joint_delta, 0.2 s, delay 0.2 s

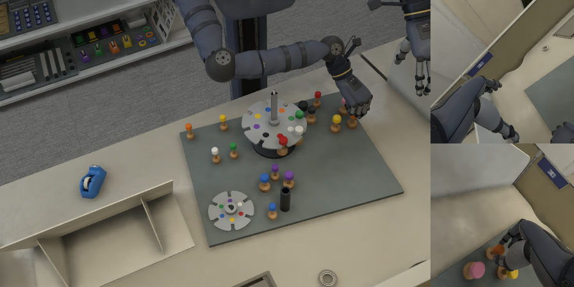R joints 65 -4 -93 86 31 -71 68, 458 195 75, 0 0 -100, 87 50 0, 11, tips 15 28 125, 15 64 127, 6 43 74, -10 40 66, -21 39 59. L joints 62 46 -39 109 51 -97 41, 570 250 303, 0 0 -100, -100 0 0, 96, tips 15 12 123, 21 -106 124, 4 -106 125, -13 -107 122, -28 -104 102. Torso joints 680. Camera 1249 -313 1045, -63 6 -77, 21 97 -10

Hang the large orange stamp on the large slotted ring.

R502500502502502497499489t502515495i503485494m500500496r500500496l501501496
